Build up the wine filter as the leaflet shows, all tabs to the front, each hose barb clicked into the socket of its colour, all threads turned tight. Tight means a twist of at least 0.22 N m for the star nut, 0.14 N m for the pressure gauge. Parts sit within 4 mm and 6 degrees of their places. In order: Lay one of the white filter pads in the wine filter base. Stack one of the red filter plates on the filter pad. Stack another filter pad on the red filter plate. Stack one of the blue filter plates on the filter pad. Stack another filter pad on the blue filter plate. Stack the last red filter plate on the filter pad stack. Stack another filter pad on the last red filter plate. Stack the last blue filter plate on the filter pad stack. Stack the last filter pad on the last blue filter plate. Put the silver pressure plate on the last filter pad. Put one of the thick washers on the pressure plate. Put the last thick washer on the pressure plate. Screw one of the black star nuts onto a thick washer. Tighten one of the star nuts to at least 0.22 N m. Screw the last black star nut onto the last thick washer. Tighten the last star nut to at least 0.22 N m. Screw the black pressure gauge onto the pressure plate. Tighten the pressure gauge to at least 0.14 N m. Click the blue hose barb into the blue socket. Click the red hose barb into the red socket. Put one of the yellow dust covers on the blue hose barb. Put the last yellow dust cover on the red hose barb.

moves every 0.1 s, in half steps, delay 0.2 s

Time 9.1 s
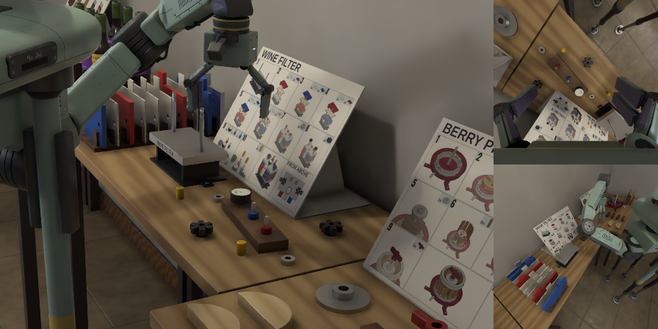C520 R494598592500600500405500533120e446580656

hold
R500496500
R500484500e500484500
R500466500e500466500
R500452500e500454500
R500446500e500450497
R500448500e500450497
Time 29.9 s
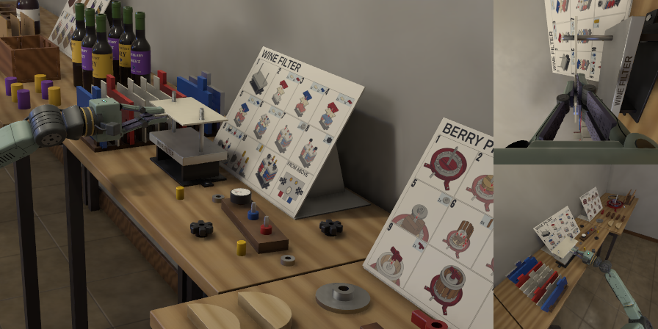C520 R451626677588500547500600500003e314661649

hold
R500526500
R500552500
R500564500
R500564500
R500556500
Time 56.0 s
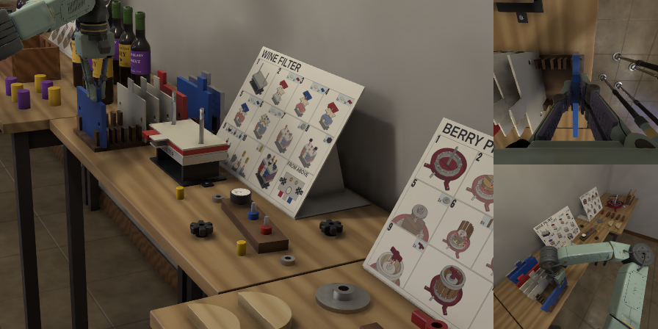C520 R409625722501600500412501452011e375577639

R502390493503500497500e489458509
R507400484505500491500e477470498
R520426462512502477500e447496474
R532452442519500463500e405516449
R542472423525500453500e382556434
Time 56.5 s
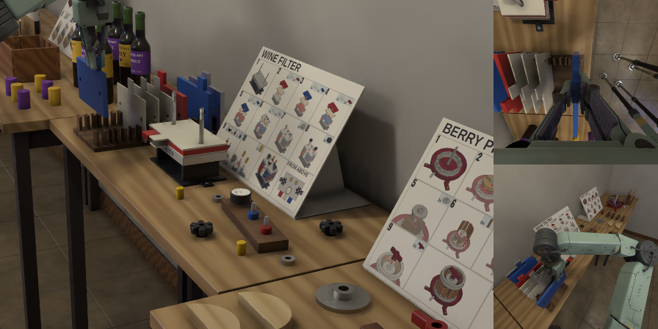C520 R412602718508600504413509452011e369570638

R546482415527500448500e386602436
R549488409529500444500e394638448
R548488410529500444500
R548488410529502444500
R549492412529502444500
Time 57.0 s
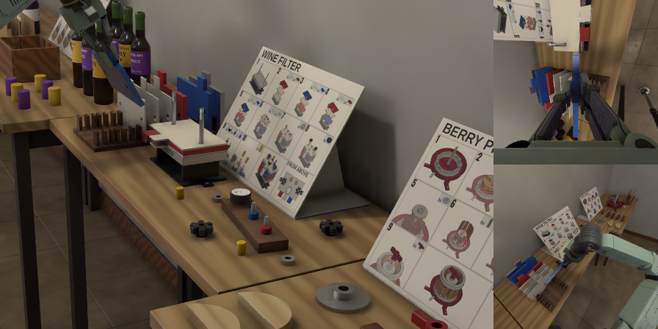C520 R424597697551581528429558461011e342597624

R559502414528500443500
R565514422527500446500
R577534427531500443500
R587548435531500443500
R595560439531500443500
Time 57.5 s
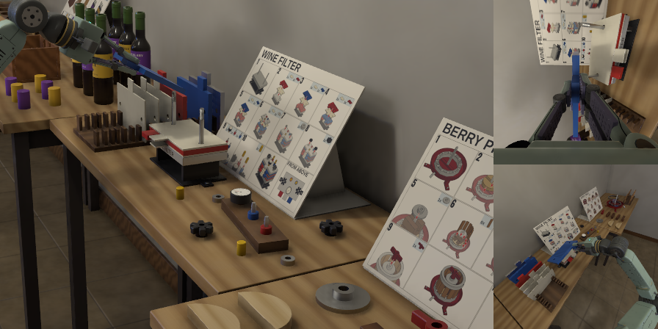C520 R440599676581538544466592482011e329641633

R590564448527500448500
R560558468519502466500
R524542491
R503524503
R498516504
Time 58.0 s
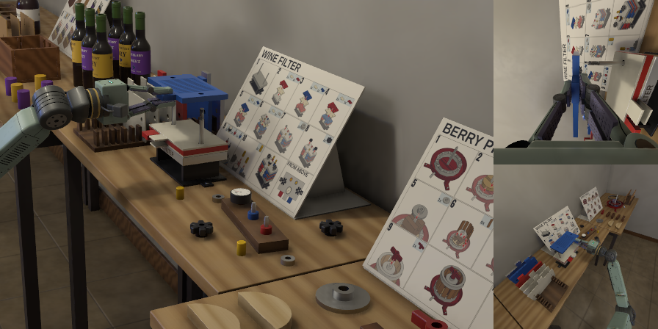C520 R457613665588499547501600500011e334669655

R500510503
R501504502
hold
hold
R500500500502500499500
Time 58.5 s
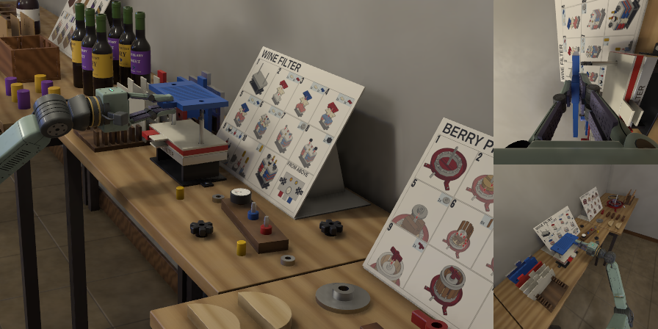C520 R457616666588500547500600500011e333670657

hold
hold
hold
R498502501502500499500
R498506501
R498510501
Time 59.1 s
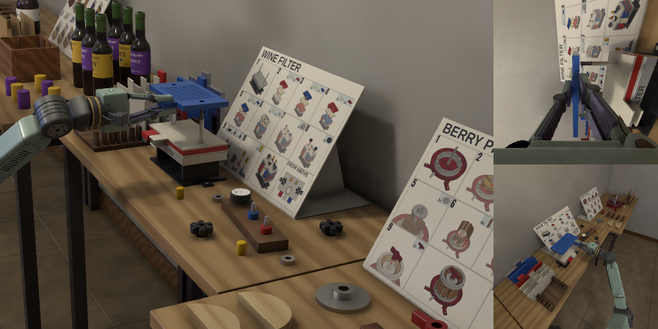C520 R457616666588499547500600500011e333670657

R500512500502500499500
R500512500
R500512500
R500510500502500499500
R500510500
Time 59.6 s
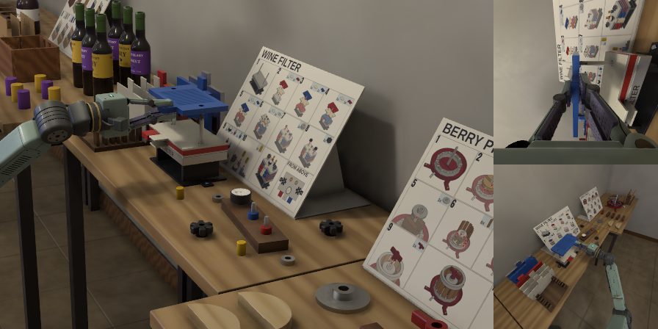C520 R457619666588499547501600501011e333672660

R501512502
R500512500
R500510500
R499510498
R500512500
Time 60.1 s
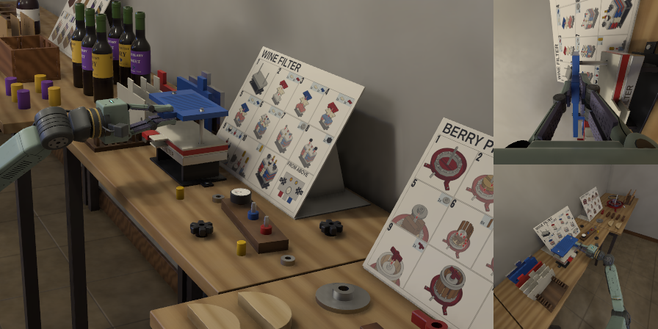C520 R457622666588498547501600501011e332674662

R500510500
R500506500
hold
hold
hold
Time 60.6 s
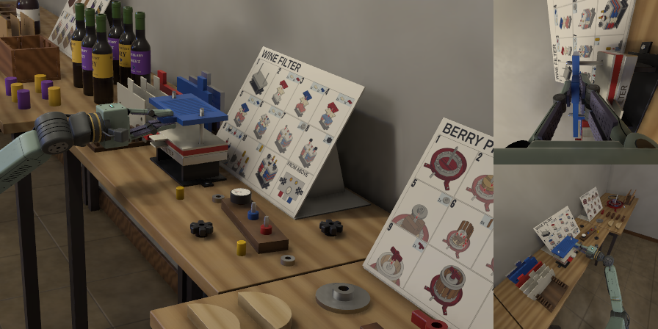C520 R457625666588499547501600501011e332675663

R498518501
R498538501
R500550500
R501546502
R500538500
R500528500500500500510
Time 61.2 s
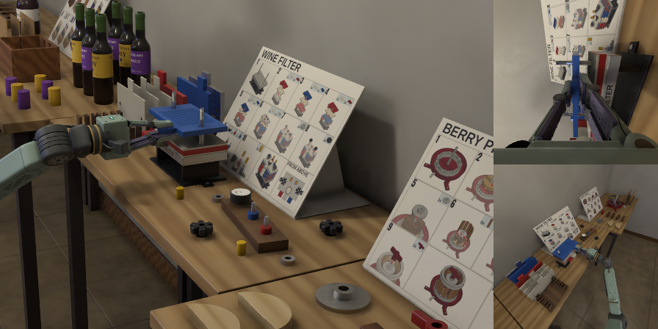C520 R457633666588498547501600501011e331678670

R500516500500500500507
hold
hold
R495500497
R463500481
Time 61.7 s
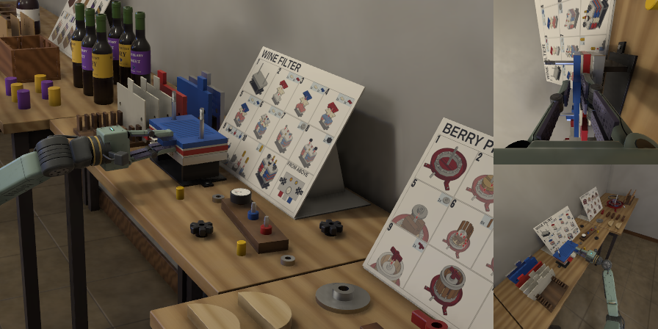C520 R457637666588498547501600501018e331680672

R430498473498500504496
R417486510488500520500
R422472560479498541500
R446464600474498553500
R469466615472500557500
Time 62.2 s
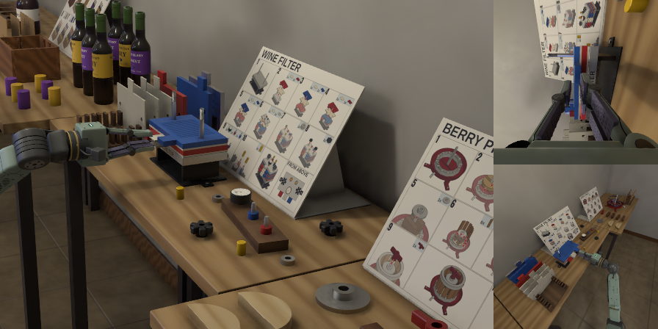C520 R442634668587514547488599494014e325681674

R482466625469498557500
R482466622471498556500
R483466619473498554500
R484466618473500554500e663310405
R485466619473500554500e688302457
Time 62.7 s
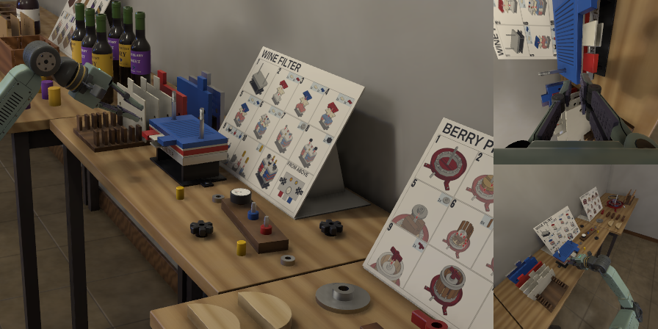C520 R435626698567564536443576469014e341650639

R485464619473500554500e692308511
R485462622474498556500e686326560
R484460623472498557500
R482462625472498557500e643348620
R481462620473500554500e601336627
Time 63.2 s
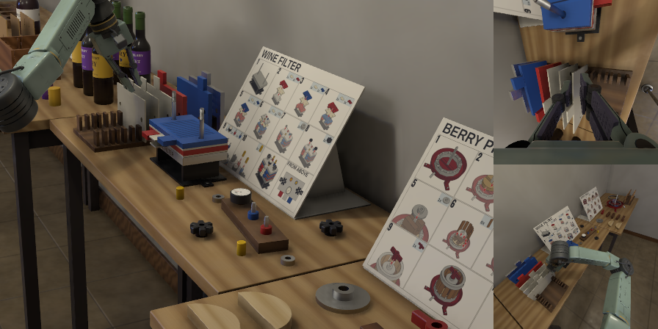C520 R430616729527595514416530454014e388603646

R487482584480500538500e549368587
R494510536493500516500e504428530
R500524503e486468496
R500522497e484482487
R502512499e487482490
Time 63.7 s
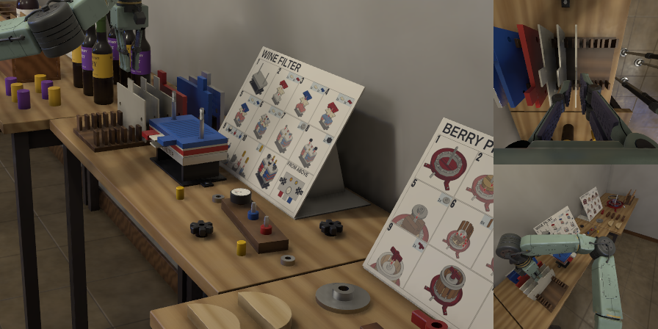C520 R427614746500600499412500452014e400576663

R502508499e489484493
Re492486496
R499502498500500500500
R500500500
hold
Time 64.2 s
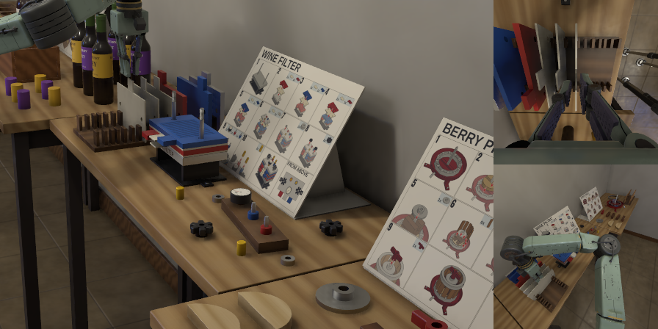C520 R427616746500600500412500452014e397572662

R500502500
R500524500
R500550500
R502552499
R500534500500500500485
R500514500
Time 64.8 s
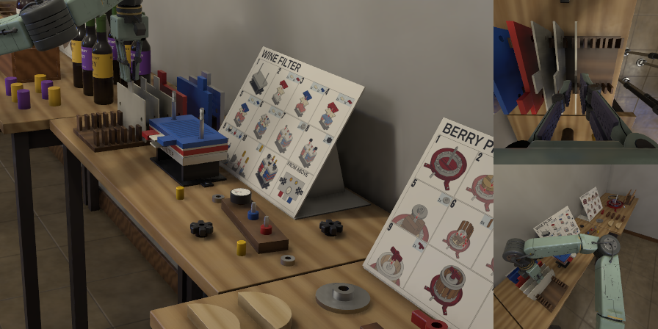C520 R427623746500600500412500452014e398575661

hold
R500500500
hold
hold
R500498500
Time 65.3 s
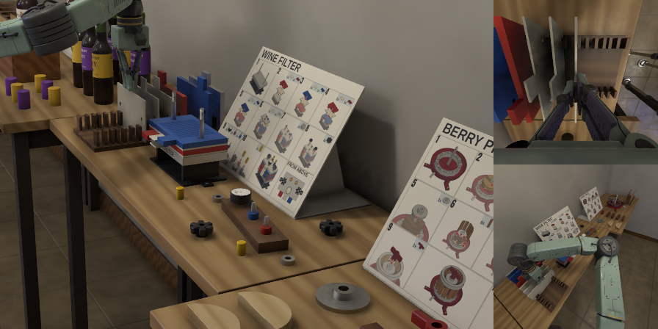C520 R427625746500600500412500452003e398576661

R500462500
R500416500e495466509
R499388493502500496500e488456507
R500384484504500492500e478456495
R501392460512500480500e452468462
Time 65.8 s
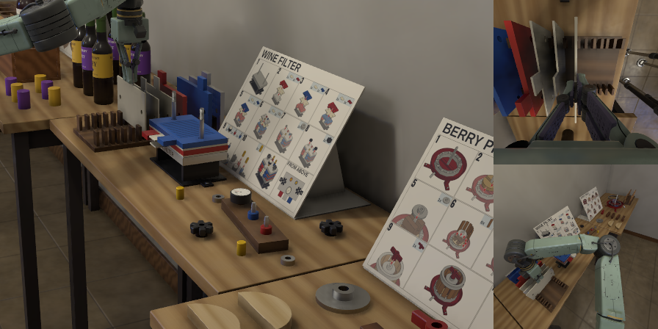C520 R427615746500600500412501452003e397571662

R498400436517500465500e425490427
R502416412523502452500e405524399
R506432404527502448500
R516462401529500444500
R525492403529500444500
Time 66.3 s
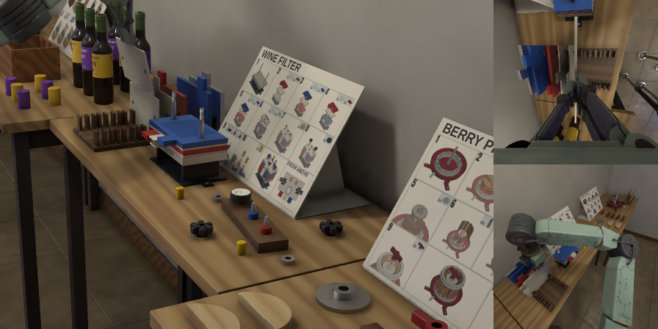C520 R428589731528595514416531455003e378572643

R537524407527500446500
R544548403529500444500
R544558406527500446500e370696479
R545564405528502443500e337672499
R542560407526502444500e338644521
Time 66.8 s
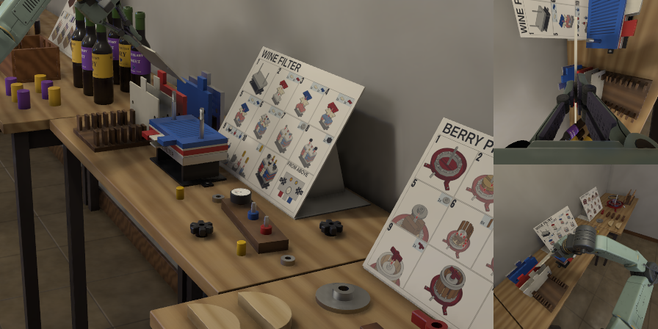C520 R436592707567564537444577470003e350615627

R541560406527500446500e373658557
R542562404527500446500e419678594
R543562409529500447500
R531556432522502461500
R515544469509502482500
